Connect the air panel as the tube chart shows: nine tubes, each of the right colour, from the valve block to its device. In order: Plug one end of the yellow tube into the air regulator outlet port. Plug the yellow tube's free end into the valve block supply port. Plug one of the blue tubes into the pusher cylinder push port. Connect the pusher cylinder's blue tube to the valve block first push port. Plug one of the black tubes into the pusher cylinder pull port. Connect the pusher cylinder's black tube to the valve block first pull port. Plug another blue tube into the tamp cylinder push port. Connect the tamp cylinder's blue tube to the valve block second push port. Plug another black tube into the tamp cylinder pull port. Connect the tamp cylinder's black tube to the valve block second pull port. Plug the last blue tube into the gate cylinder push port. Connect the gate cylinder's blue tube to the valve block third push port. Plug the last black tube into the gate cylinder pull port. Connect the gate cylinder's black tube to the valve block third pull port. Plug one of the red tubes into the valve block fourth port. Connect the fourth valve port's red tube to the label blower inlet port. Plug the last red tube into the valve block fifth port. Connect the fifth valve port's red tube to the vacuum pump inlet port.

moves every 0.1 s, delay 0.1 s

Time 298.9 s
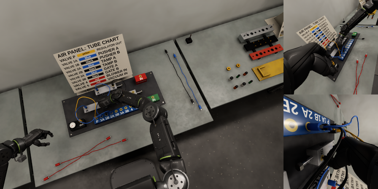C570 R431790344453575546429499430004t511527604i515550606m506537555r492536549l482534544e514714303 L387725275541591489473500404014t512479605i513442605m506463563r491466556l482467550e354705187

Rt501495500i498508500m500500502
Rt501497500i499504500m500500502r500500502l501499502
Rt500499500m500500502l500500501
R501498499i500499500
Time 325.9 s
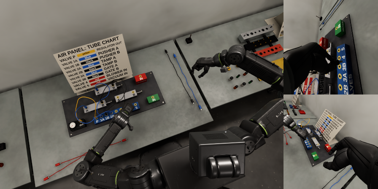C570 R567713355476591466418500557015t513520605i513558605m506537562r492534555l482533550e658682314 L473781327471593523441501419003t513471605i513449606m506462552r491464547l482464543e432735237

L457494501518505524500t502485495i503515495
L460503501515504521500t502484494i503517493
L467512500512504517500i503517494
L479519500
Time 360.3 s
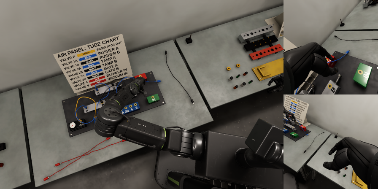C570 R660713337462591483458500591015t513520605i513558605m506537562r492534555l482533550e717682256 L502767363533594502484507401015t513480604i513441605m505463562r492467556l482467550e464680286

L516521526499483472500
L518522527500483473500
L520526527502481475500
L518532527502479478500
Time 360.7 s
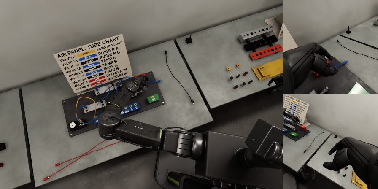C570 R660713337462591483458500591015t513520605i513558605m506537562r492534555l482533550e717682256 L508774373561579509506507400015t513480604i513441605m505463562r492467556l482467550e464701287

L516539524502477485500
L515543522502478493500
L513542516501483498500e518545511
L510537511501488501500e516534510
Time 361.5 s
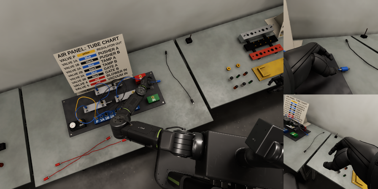C570 R660713337462591483458500591015t513520605i513558605m506537562r492534555l482533550e717682256 L515794383565570529535507407015t513480604i513441605m505463562r492467556l482467550e471725290

hold
hold
hold
L511504503499501502500t500498500i500503500
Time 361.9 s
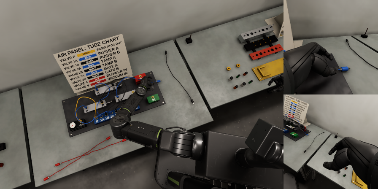C570 R660713337462591483458500591015t513520605i513558605m506537562r492534555l482533550e717682256 L515794383564571530535507407015t513480604i513441605m505463562r492467556l482467550e471725290

L521509507498502504500t500493499i500508499m500500499r500499499l500500499
L528515509497503506500t500498500i500503500m499500500r500499500l500500501e512495534
L526518509496504506500t500501500i500499500m499500500e514496534
L518520506497503505500m500500501r500500501l500500501e514500527
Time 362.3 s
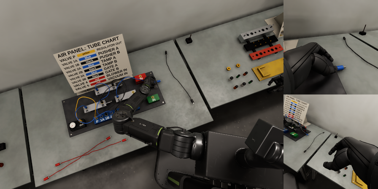C570 R660713337462591483458500591015t513520605i513558605m506537562r492534555l482533550e717682256 L523798386561575526532506406009t513476604i513446605m505463562r492466555l482467550e475725299

L511520504498502504500
L505518501
L502514500
L500509498
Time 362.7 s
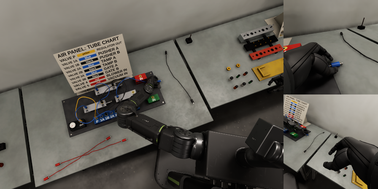C570 R660713337462591483458500591015t513520605i513558605m506537562r492534555l482533550e717682255 L526805387559577523530505405013t513479604i513443605m505463563r492466556l482467551e478727303

L500504499
Lt498500500
Lt498499500i500502500
Lt498497500i500505500
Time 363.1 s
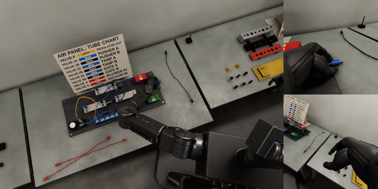C570 R660713336462591483458500591015t513520605i513558605m506537562r492534555l482533550e717682256 L526805387559577523530505405012t515478604i513443605m505463563r492466556l482467551e479728303

hold
Li500505500
Lt497497500i500505500
Lt497497500i500505500
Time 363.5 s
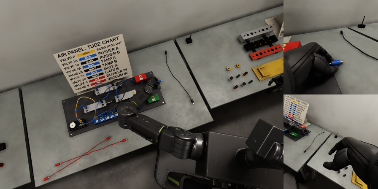C570 R660713336462591483458500591015t513520605i513558605m506537562r492534555l482533550e717682256 L526806387559577523530505405008t516476604i513448606m505463563r492466556l482467550e479728303

Lt497496500i500506500
Lt497500500i500503500
Lt498493498i502508497m500500499r500500499l500500499
Lt499487496i503515494m500500497r500500497l500500498
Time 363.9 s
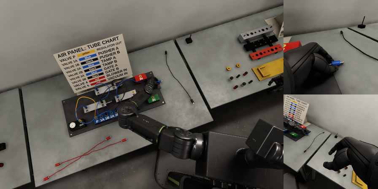C570 R660713336462591483458500591015t513520605i513558605m506537562r492534555l482533550e717682256 L526805387559577523530505405006t515476605i513451606m505463563r492466556l482467550e479728303

Lt499483495i503518493l501500498
L500502499m500500497l501500498
Lm500500497r500500498l501500498
Lr500500498
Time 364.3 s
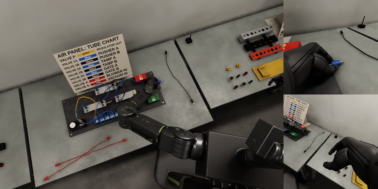C570 R660713336462591483458500591015t513520605i513558605m506537562r492534555l482533550e717682256 L526806387559577523530505405004t516475604i514453606m505463559r492466552l483467547e479728303

Lm500500497r500500498l500500498
hold
Lm500500497r500500498l500500498
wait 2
Lt498485495i502513494
Lt498492498i501504498m500500502r500500501l500500501
Lt497500499i500494499m500500506r500499504l500499503
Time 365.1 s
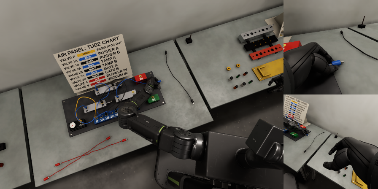C570 R660713336462591483458500591015t513520605i513558605m506537562r492534555l482533550e717682256 L526806387559577523530505405004t516475604i513453605m505463555r492466550l482467545e479728303

Lt497503500i499491500l500500504
L500502500t496503500i499491500r500500503
Lt496504500i499493500m500500502r500501502
L501502500t495504501i499494500r500500502l500500502
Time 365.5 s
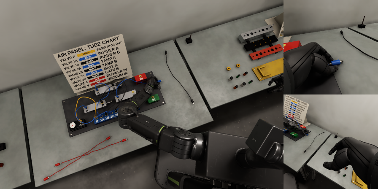C570 R660713336462591483458500591015t513520605i513558605m506537562r492534555l482533550e717682256 L526806387559577523530505405009t516475604i513445605m505463561r492466554l482467549e479728303

L503501500t494504501m500500501r500500502l500500502
L504501500t496497501i500502501m500500501
Lt497497500i500504500
Lt498496500i500505500
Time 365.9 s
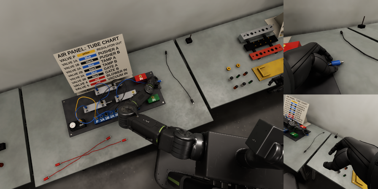C570 R660713336462591483458500591015t513520605i513558605m506537562r492534555l482533550e717682256 L526805387559577523530505405010t514475604i512442606m505463562r492466556l482467550e479728303

Lt498496500i500506500
hold
Lt498496500i501505500
Lt498497499i501505499
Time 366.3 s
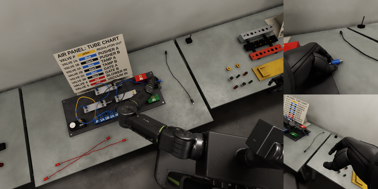C570 R660713336462591483458500591015t513520605i513558605m506537562r492534555l482533550e717682256 L527805387559577523530505405004t515472605i513447606m505463562r492466556l482467550e479728304

Lt498491497i502511497m500500499r500500498l500500498
Lt499485495i503516494m500500497
Lt499484494i503517493r500500497
Li502516494m500500497l501500498
Lm500500497r500500498
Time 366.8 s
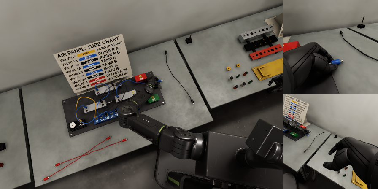C570 R660713336462591483458500591015t513520605i513558605m506537562r492534555l482533550e717682256 L527806387559577523530505405002t515471605i514449605m506463560r492466554l482467549e479728304

Lr500500498l501500498
Lm500500497r500500498l500500498
hold
Lm500500498r499500498l500500498
L500499499m500500498r499500498
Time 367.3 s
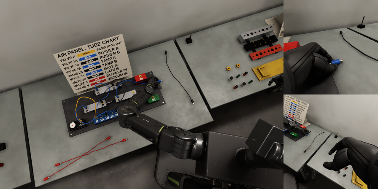C570 R660713336462591483458500591015t513520605i513558605m506537562r492534555l482533550e717682256 L527806387559577523530506405002t516471604i513450605m506463556r492466551l482467546e479728303

L500487498500502500500
L499472496500506500500m500500498r500499498l500499499e488472504
L496458487500514500500t499489496i502512496m500499498l500499499e480462496
L495453477500523500500t499488496i502513496
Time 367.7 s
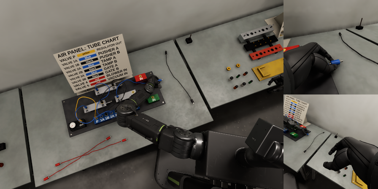C570 R660713337462591483458500591015t513520605i513558605m506537562r492534555l482533550e717682255 L527799386560577520525506403002t514471604i513449605m506463553r492466548l482466544e476721304

L493456467499529500500t500486496i503515495r500499499l500499499
L492462463499532502500t500484495i503516494
L490469462500532506500r500499499
L490474463501531511500
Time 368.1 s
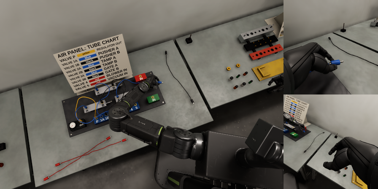C570 R660713336462591483458500591015t513520605i513558605m506537562r492534555l482533550e717682255 L524786374561579499492505400003t513471605i514449606m506462553r492465548l482465543e469713295

L488479463503530514500t501484494r500499499
L486483463504529516500
L483486462506527517500
L480489461508526519500
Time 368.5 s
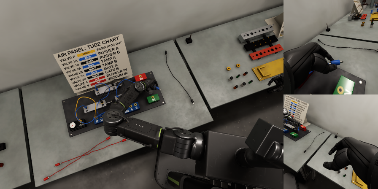C570 R660713337462591483458500591015t513520605i513558605m506537562r492534555l482533550e717682256 L519780362544589485459505409003t513471605i514449606m506462553r492464547l482465543e465704290

L476492460510524520500
L473494459512521521500
L470496455514514523500
L467497451517507525500
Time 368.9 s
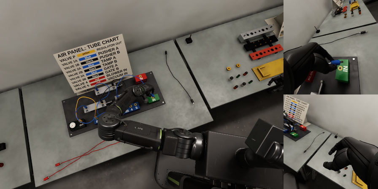C570 R660713337462591483458500591015t513520605i513558605m506537562r492534555l482533550e717682256 L509779349518598491438504422003t513471605i514449606m506462553r492464547l482465543e462691283

L465497449519502526500
L464496449520501526500e513436499
L461497453520501526500t503484494e516446510
L456498459520500526500e513465510
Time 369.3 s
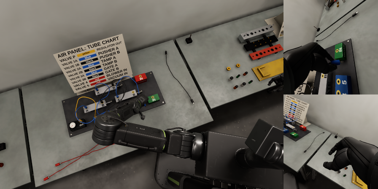C570 R660713336462591483458500591015t513520605i513558605m506537562r492534555l482533550e717682256 L496778333488598514435503424003t513471605i514449606m506462553r492464547l482465543e465671280

L447501467520499526500e506484504
L441504473519499526500
L439508482518500524500
L442512491516500522500
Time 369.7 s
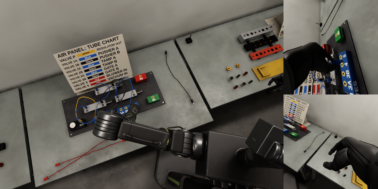C570 R660713337462591483458500591015t513520605i513558605m506537562r492534555l482533550e717682256 L480778325464588532435502424003t515471605i514449606m506462553r492464547l482465543e467667281

L454516505513499517500
L466519515509499513500
L480518521505499508500
L489515520
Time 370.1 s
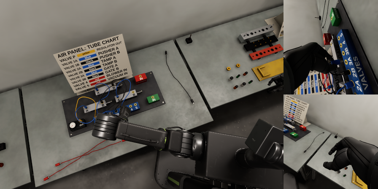C570 R660713337462591483458500591015t513520605i513558605m506537562r492534555l482533550e717682256 L463784328448573545435500424003t515471605i514449606m506462553r492464547l482465543e464677281

L496509514t500484494
hold
L500501502t500486495i502514495
Lt500491497i501510497
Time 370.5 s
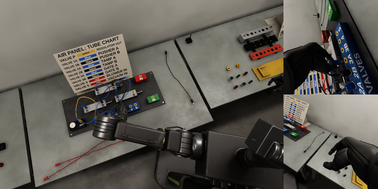C570 R660713337462591483458500591015t513520605i513558605m506537562r492534555l482533550e717682256 L462786332447572545435500424003t514471605i514449606m506462553r492464547l482465543e463680281

Lt499492498i500508498m500500501r500500501
Ll500500501
Lt500492498i501509497m500501502
Lt501491498
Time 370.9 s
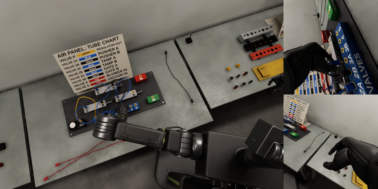C570 R660713337462591483458500591015t513520605i513558605m506537562r492534555l482533550e717682256 L462786332447572545435500424003t512472605i513449606m506462553r492464548l482465544e463680281

hold
L500500499502500499500
L500501498505500497500
L500503497507500496500
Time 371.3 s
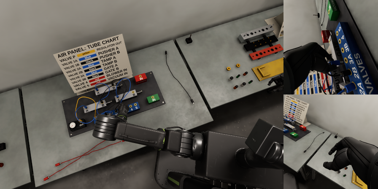C570 R660713337462591483458500591015t513520605i513558605m506537562r492534555l482533550e717682256 L462786332448572546435502424003t513472605i513449606m506463554r492464548l482465544e463681281

L500504497509500495500
L500505497507500496500
L500505498
L501506498502500499500
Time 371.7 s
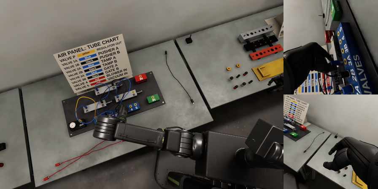C570 R660713337462591483458500591015t513520605i513558605m506537562r492534555l482533550e717682256 L462788332451570552435511424003t513472605i513449606m506463554r492464548l482465544e463684281

L500505499
L501505499
L500504499
L500503499
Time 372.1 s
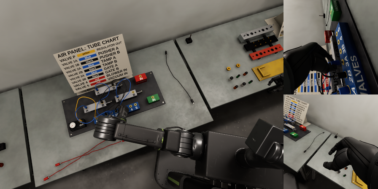C570 R660713337462591483458500591015t513520605i513558605m506537562r492534555l482533550e717682256 L462790332451570552435512425003t512472605i513449606m506463554r492464548l482465544e462687281

L500502499
Lt501490497i501510497r500500501
Lt502489496i502512496
Lt502487496i502513496m500499499r500500499
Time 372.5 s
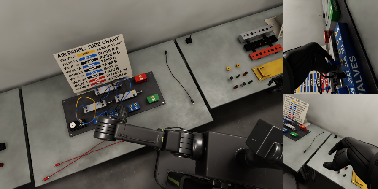C570 R660713337462591483458500591015t513520605i513558605m506537562r492534555l482533550e717682256 L463790332451570553435512425003t511471605i513449606m506463554r492464548l482465544e462687282

Lt502486495i502515495l500500499
Lt503485495i503516495
Lt503483494i503517494m500500499
hold
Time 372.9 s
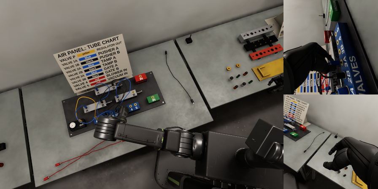C570 R660713337462591483458500591015t513520605i513558605m506537562r492534555l482533550e717682256 L463790332451570553435512425003t511471605i513449606m506462553r492464547l481465543e462688282

L499502498
L499503498
L499504498
L500504499
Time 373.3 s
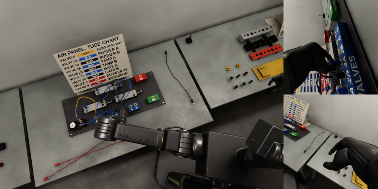C570 R660713337462591483458500591015t513520605i513558605m506537562r492534555l482533550e717682256 L462790332451570553435512425002t511471604i513449606m506462553r492464547l481465543e462688282

L500504499
hold
hold
hold
L499501499
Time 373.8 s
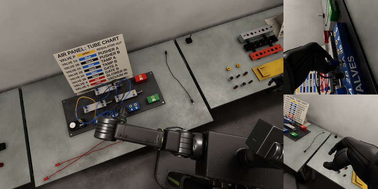C570 R660713337462591483458500591015t513520605i513558605m506537562r492534555l482533550e717682256 L463791332451570553435512425002t511470604i513449606m506462553r492464547l481465543e462689282

L499500499
Lt503489496i502512495m500500502r500500501l501500501
Lt502500499i500502498m500501505r500501503l501502504
Lt502507500i500496499m499501508r500501505
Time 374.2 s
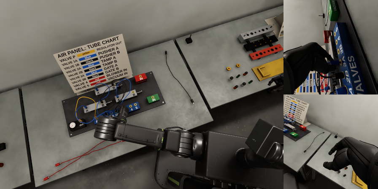C570 R660713337462591483458500591015t513520605i513558605m506537562r492534555l482533550e717682256 L462791332451570552436512425003t511471604i513448605m506463555r492464548l482466544e462688282

Lt502508500i500495500l500501506
Lt502507500i500495500l500500504
Lt500503500m500500502r500500502l500500503
Li500499500
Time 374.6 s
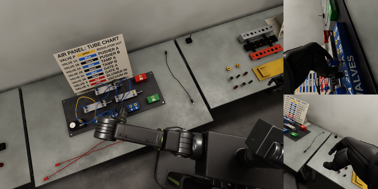C570 R660713337462591483458500591015t513520605i513558605m506537562r492534555l482533550e717682256 L462791331451570552436512424013t513479604i513443605m505463561r492465552l482467550e462689282

L501499500m500500501r500500502
L501495500498500501500
L501490501497500503500
L501487501495500504500r500501501
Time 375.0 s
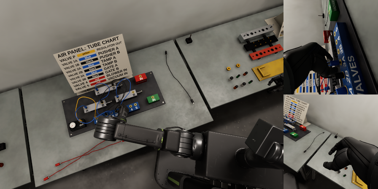C570 R660713337462591483458500591015t513520605i513558605m506537562r492534555l482533550e717682256 L462790332451570551435510424013t513479604i513443605m505463562r492465554l482467550e462687282

L502486501495500504500
L502490501496500503500
hold
hold
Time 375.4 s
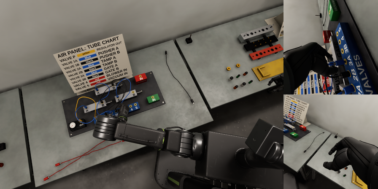C570 R660713337462591483458500591015t513520605i513558605m506537562r492534555l482533550e717682256 L463787332448571548435504424013t513479604i513443605m505463562r492466555l482467550e463682281

hold
Lt500498500i500502500
L499499499t500497499i500503499
Lt501489497i501511497m500500499r500500499l500500498
L499499499t500496500i500504500m500500501r500500501l501500500
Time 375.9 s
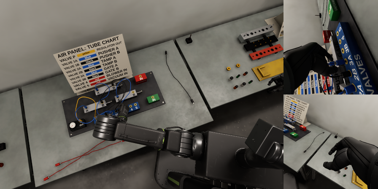C570 R660713337462591483458500591015t513520605i513558605m506537562r492534555l482533550e717682256 L463786332448571548435503424007t513475603i513447604m505463562r492466555l482467550e463682281

Lt500499501
Lt499501502i499499502m500500501l500500501
Lt500499501i500503501
Lt500496500i500504500
Lt500495500i501506500
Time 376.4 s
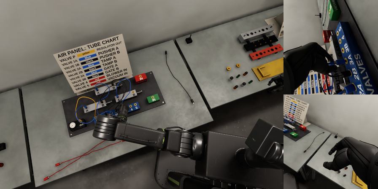C570 R660713337462591483458500591015t513520605i513558605m506537562r492534555l482533550e717682256 L462786332448571548435503424004t513473605i513449606m505463563r492466556l482467550e463682281

Lt500495500i501506500
Lt500496500i501506500
L500500499t500495500i501507499
L500502499t500494500i501507498
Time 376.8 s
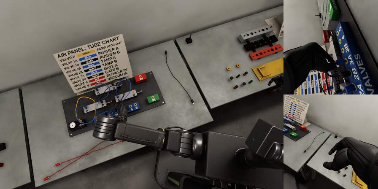C570 R660713337462591483458500591015t513520605i513558605m506537562r492534555l482533550e717682256 L462786332448571548435503424000t513468605i514454606m505463563r492466556l482467550e463682281

L500504498t500494500
L499506498t500493497i501508497r500500499
L499507498t501483493i503518492m500500498r500500498l500500498
L498507498t503475488i505527486m500500497r500500497l501500498
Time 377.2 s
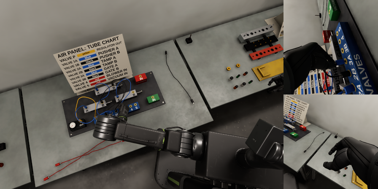C570 R660713336462591483458500591015t513520605i513558605m506537562r492534555l482533550e717682256 L462787332448570548435504424000t512466605i514455606m505463563r492466556l482467550e463683281

L498507498t504473487i506529485
L498507497m500500497r500500498l501500498
L498507498i506529484m500500497r500500498
L498508498r500500498l500500498
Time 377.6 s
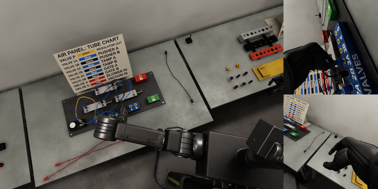C570 R660713336461591483458500591015t513520605i513558605m506537562r492534555l482533550e717682256 L462788332447570548435504424000t510464604i514456606m505463559r492466553l483467548e463684282

L498508499m500500497r499500498l500500498
L498507499r499500498
Lm500500498r500500498l500500498
Lm500500498r500499498
